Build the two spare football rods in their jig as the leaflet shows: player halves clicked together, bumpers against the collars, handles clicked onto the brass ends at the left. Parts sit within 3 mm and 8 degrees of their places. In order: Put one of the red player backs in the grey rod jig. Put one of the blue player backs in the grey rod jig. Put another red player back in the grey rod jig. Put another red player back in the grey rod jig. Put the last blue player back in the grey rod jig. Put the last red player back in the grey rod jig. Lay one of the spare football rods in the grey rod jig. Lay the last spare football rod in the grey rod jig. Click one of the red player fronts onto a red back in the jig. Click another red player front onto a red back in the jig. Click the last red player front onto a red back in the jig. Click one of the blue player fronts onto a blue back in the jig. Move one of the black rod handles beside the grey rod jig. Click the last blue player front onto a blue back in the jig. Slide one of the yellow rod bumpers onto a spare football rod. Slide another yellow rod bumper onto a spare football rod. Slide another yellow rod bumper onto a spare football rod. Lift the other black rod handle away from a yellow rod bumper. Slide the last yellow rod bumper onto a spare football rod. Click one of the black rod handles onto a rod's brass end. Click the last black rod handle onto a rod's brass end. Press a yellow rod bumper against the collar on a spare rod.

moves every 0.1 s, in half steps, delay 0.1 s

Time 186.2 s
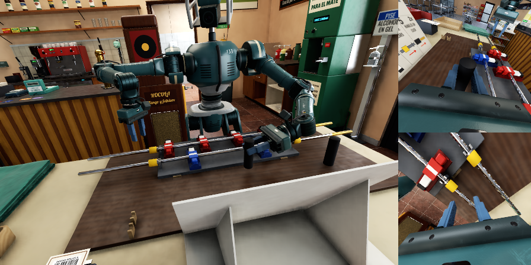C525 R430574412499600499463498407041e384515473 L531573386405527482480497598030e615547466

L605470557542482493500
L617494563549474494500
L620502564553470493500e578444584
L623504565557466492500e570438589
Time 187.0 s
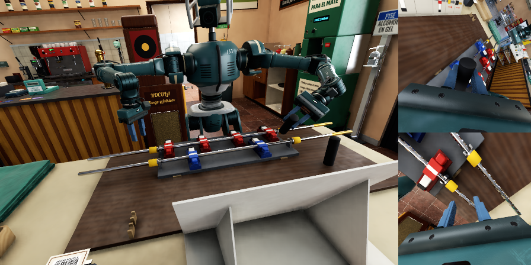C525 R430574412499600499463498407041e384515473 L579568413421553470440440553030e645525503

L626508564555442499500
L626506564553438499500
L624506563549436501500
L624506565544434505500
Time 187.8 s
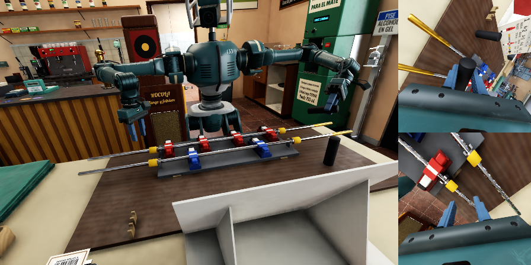C525 R430574412499600499463498407041e384515473 L633570440454576455448435444030e645515540

L622502563522434509500e485494551
L623506565517438511500
L620516564512442510500
L595550550510448509500
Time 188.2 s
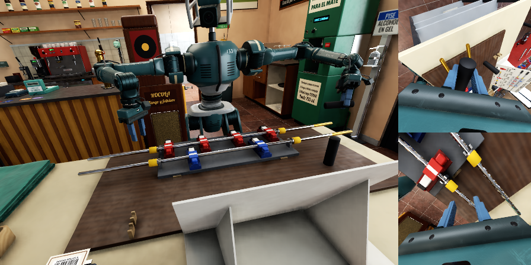C525 R430574412499600499463498407041e384515473 L660571454471581449487444418030e642513549

L571584535507452508500
L537598518505468507500
L510592505501484504500
L493566498500494500500
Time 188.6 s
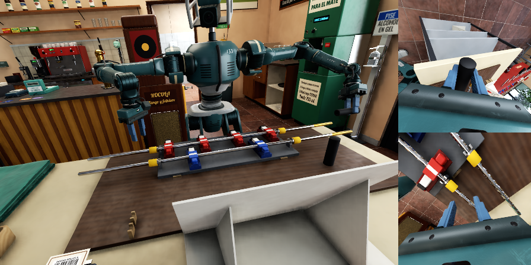C525 R430574412499600499463498407041e384515473 L672588461482582446515448416030e643514546

L491536499
L492514501
L496504500
hold
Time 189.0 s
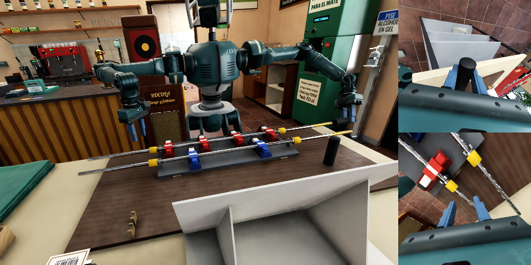C525 R430574412499600499463498407041e384515473 L671595460483582445516447416030e643514545

hold
hold
L494500496
L487500494
L483500496
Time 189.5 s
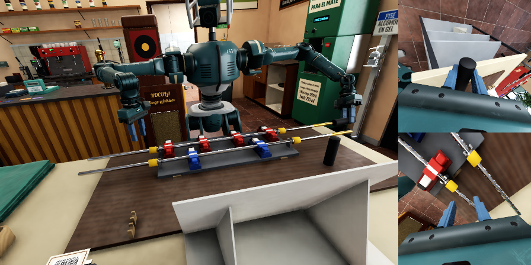C525 R430574412499600499463498407041e384515473 L670595460483582445516447416030e643514545

L482498496
L482498496
L484498497e498502507
L490500497e498506507
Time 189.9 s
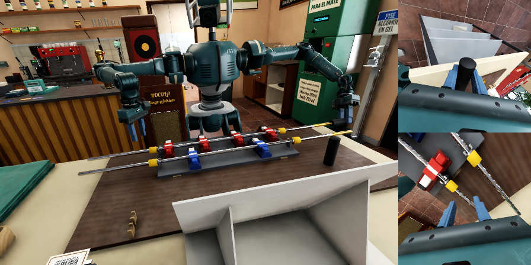C525 R430574412499600499463498407041e384515473 L666595459483582445516447416030e643514546

hold
hold
hold
L489498498
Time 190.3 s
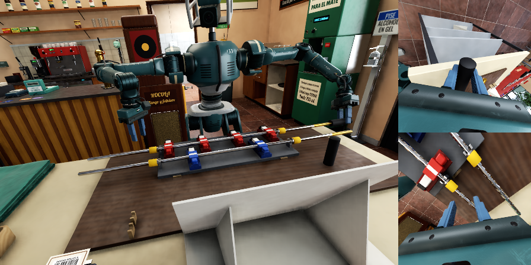C525 R430574412499600499463498407041e384515473 L666595459483582445516447416030e643514547

L477498496
L463500492
L452500490
L445498491
